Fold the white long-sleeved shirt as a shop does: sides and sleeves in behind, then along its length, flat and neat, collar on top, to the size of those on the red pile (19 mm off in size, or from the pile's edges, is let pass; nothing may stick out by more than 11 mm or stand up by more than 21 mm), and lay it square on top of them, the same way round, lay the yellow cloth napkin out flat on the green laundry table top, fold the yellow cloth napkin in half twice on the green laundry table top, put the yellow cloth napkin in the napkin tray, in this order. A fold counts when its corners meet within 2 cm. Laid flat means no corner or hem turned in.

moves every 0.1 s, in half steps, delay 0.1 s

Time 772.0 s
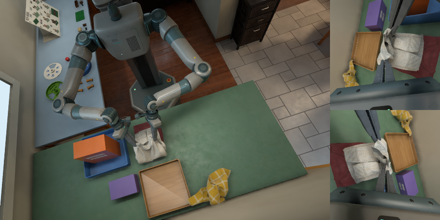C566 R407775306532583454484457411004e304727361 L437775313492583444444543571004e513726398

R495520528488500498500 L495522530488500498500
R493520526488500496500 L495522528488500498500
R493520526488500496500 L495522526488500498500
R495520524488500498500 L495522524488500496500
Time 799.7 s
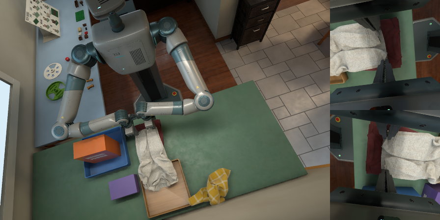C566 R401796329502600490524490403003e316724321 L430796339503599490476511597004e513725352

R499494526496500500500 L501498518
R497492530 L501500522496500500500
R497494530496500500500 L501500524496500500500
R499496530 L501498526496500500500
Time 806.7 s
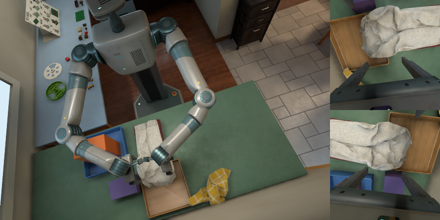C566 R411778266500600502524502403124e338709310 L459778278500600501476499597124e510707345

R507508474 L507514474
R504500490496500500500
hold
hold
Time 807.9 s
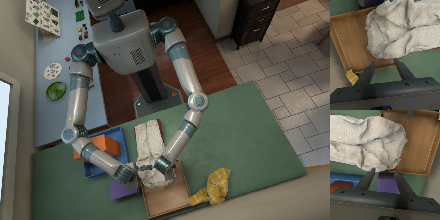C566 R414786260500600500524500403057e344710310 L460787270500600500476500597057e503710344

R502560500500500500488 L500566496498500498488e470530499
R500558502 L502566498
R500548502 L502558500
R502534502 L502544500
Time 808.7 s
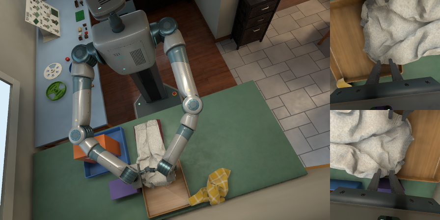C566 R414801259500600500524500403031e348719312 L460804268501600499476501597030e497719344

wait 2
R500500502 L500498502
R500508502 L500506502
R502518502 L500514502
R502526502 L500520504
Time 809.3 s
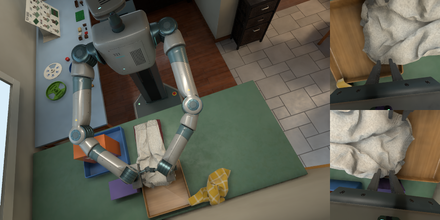C566 R414802259500600500524500403031e348719312 L460805268501600499476501597030e497719344

R500528502 L502520502
R500522504 L502514502
hold
L500502504
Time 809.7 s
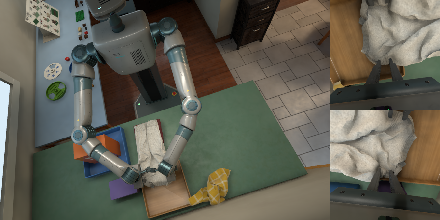C566 R414806259500600500524500403031e349722313 L460808268501600499476501597030e495721344

hold
L500502504
R500500502498500500493 L500502504500500500493
hold
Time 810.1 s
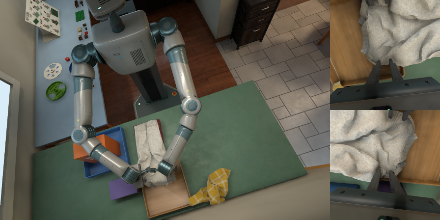C566 R414806259500600500524500403031e349722313 L460809268501600499476501597030e495721344

L502500502
L502500502
R500498502500500500497 L500500502500500500497
L500502504
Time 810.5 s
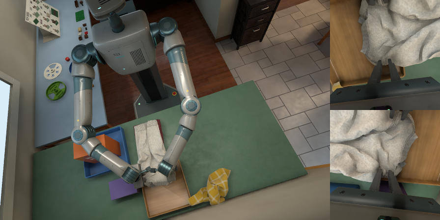C566 R414807259500600499524500403021e349722313 L460809268501600499476501597020e495722344

R500500502500500500495 L500502504500500500495
hold
R502502504500500500496 L500500504500500500496
hold
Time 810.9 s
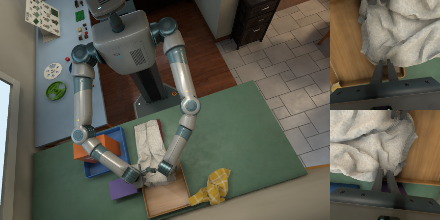C566 R414807259500600500524500403012e349722313 L460810268501600500476501597012e494722344

R500502502
hold
R500500502500500500497 L500500502500500500497
R500500502500500500505 L500500502500500500497
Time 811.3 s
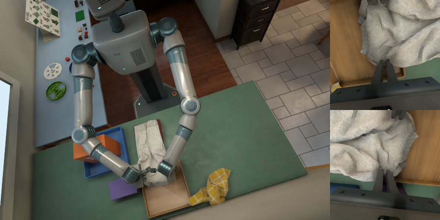C566 R414807259500600500524500403008e349723313 L460810268501600500476501597009e494722344

R500500502500500500514
hold
R502500504500500500497 L500500504498500500497
R502500504500500500490
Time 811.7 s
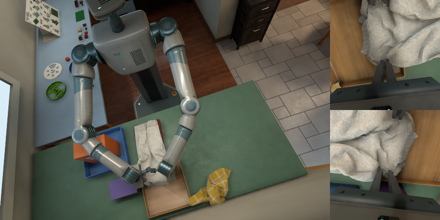C566 R414808259500600500524500403020e349723313 L460810268501600500476500597004e494722344

R500500504500500500497 L502500504500500500503
R500500502
R500500502500500500495
R500500502500500500505
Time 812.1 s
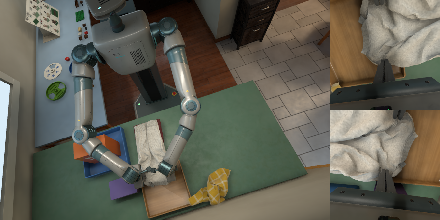C566 R414808259500600500524500403003e350723313 L460810268501600500476501597004e494722344

R500500502500500500495 L500500504500500500495
hold
hold
hold
R500500502
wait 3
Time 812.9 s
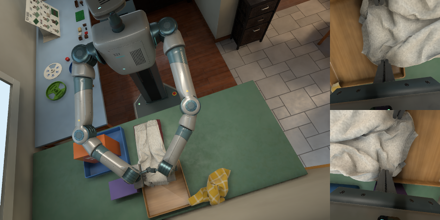C566 R414808259500600500524500403002e350723313 L460810268501600500476501597003e494722344

hold
R500500502
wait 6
R500496504 L502496502
R500490504 L502490502
R500482502 L500482502
R502474500 L498474500500500502500
R504468496498502500500 L498468500
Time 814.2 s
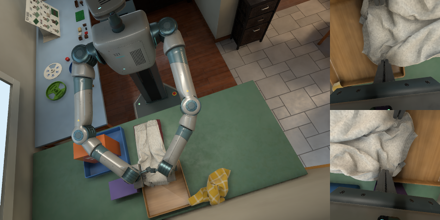C566 R414807259500600500524500403002e349723313 L460808268501600500476500597003e495721344

R506466494 L500464498
R508464492 L498462496
R512466492 L494462492
R516468493 L490466490
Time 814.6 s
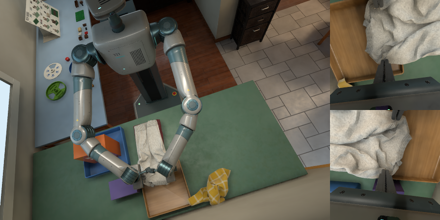C566 R415801258500600499523499403002e349720312 L460802267500600500476500597003e496719344

R518474493 L486472489
R522482493 L484482489
R524490495 L480490489
R528496495 L478494487
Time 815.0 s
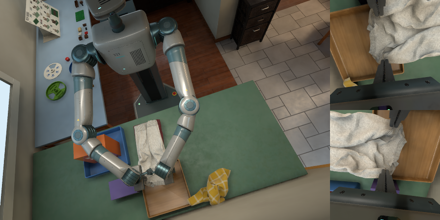C566 R419798256500600500523500403002e353718311 L457798265500600500476500597003e493716342

R530498497 L476496487498500500500
R526498499 L480498489
R520498501 L486498493
hold
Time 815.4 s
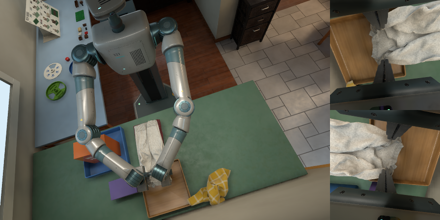C566 R423798255500600500523500403002e359718311 L454798262500600500476500597003e486716341

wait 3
L500498504
hold
hold
R504502504502500496500 L498502504500500502500
R508506504502498492500 L496508504500500506500
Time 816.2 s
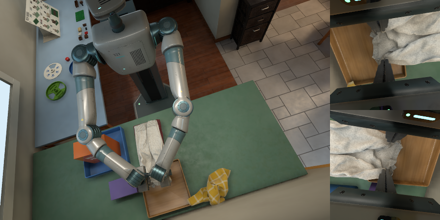C566 R424798255500600499523499403002e360718311 L453798261500600499476501597003e484715340

R512516504505498486500 L494518504498500510500
R512524504505498482500 L494528504498500512500
R510534504 L496536506
R506538504502500492521 L496540508498500504521
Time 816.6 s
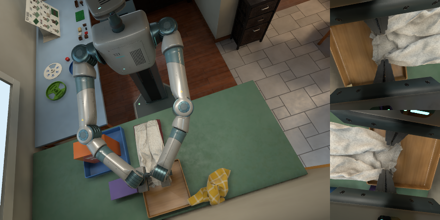C566 R426800256507600502524500403002e359720312 L452801261495600499476500597003e485718341

R502532506 L496532508
R502516504500500498525 L498514506498500500521
R502494504498500500500 L500492504
R502478504 L502476504
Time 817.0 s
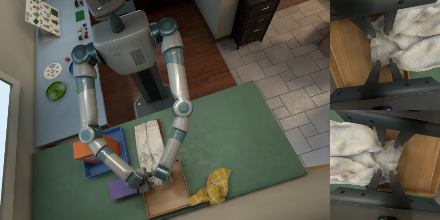C566 R427806256510599503524501403033e360723313 L451807262494600498476500597032e484721342

R500464504 L502462504
R498456502500500500517e498474492 L502454502500500500518
R494454498500500502500 L504450502
R492454494500500504527 L504450502502500498526
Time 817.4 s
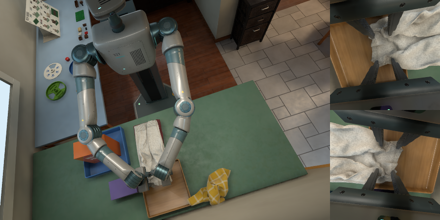C566 R427802256510599503524500403050e358721312 L451802262494600498476501597050e487719342

R486458491498500508500 L508456502502500496500e492470490
R482460489498500510525 L510460500502500494525
R478464489498500512500 L514462499500500492500
R478466489498500512509 L516464499502500492509
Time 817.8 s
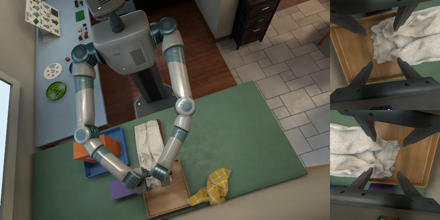C566 R425794254507600502524500403101e357716311 L453795261496600499476500597101e488714340

R484472491498500510500 L514470501
R488482494 L512478500500500496500
R494490498 L508488502500500498500
hold
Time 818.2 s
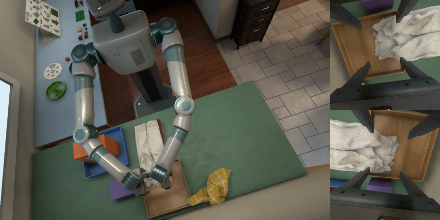C566 R422790252501600501524500403110e358713310 L455790260499600500476500597110e487711340

hold
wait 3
R500496504 L500496506
hold
hold
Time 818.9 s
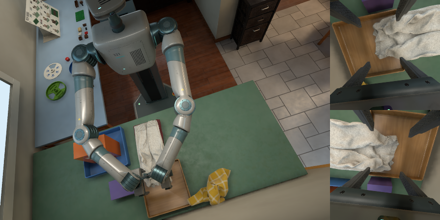C566 R421790252500600501524500403110e358713310 L455789260500600500476500597110e487710339

hold
R500502500500500502491 L502500500500500500491
R500506496500500502469 L502504496500500500469
R504516490 L500514490502500500500
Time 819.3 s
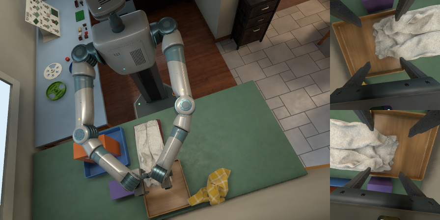C566 R421789252500600501524501403101e359713310 L456789260500600500476500597101e487710339

R505524486502500500475 L501522486502500500475
R506526488 L499524486502500500500
R504526492502502502500 L498520490502500500500e364492495
R504522496 L500514500e358486501
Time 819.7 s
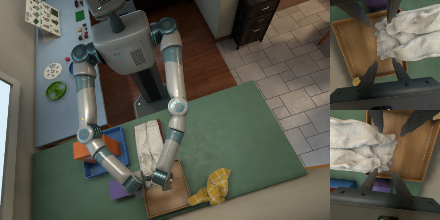C566 R422793249500600502524502403054e364714311 L455793257499600501476498597054e477711338

L500506510
R498504502500500500500
hold
hold
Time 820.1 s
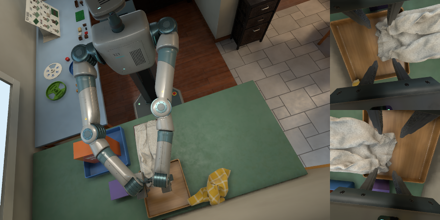C566 R422796248499600503523503403054e368715311 L455795256499600502476497597054e458708338

hold
hold
hold
R500496504
R500496506 L502496512 B501500500
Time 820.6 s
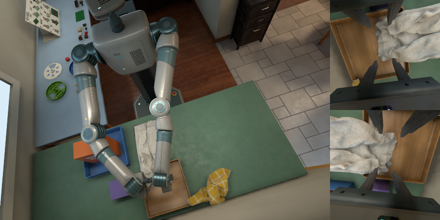C566 R422797248499600503523503403054e368715311 L455795256500600502476498597054e457708338

L499496514 B502500500
R500498506
B501500500
hold
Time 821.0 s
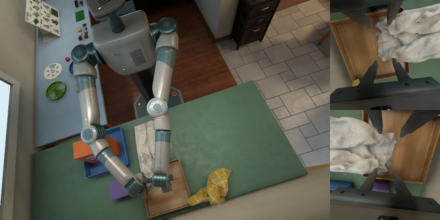C566 R422797248499600503523503403054e368715311 L455795256499600502477498597054e454708338

R500496506
hold
hold
hold
